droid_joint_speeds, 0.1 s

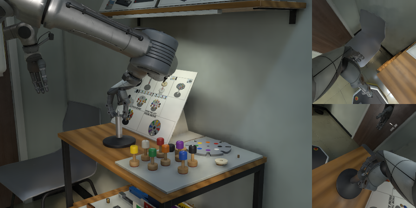R joints 61 30 -73 75 -77 56 116, 543 41 913, 1 -1 -100, -29 96 -1, 33, tips 14 25 134, 26 75 135, 7 75 134, -11 47 60. L joints -4 67 5 130 -120 99 -65, 390 372 1003, 9 -49 -86, -20 -86 47, 104, tips 9 10 133, 25 -112 135, 6 -113 135, -11 -113 131. Torso joints 827. Base. Camera -110 -1051 1238, 59 78 -22, 79 -61 -1

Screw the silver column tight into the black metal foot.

[0.00, 0.03, -0.02, 0.07, -0.07, -0.09, 0.20, 0.83, 0.000, 0.000, 0.000, 0.000, 0.000, 0.000, 0.000, 0.000, 0.000, 0.000, 0.000, 0.000, 0.00, 0.00, 0.00, 0.00, 0.00, 0.00, 0.00, 0.00, 0.000, 0.000, 0.000, 0.000, 0.000, 0.000, 0.000, 0.000, 0.000, 0.000, 0.000, 0.000, 0.000, 0.000, 0.000, 0.00]
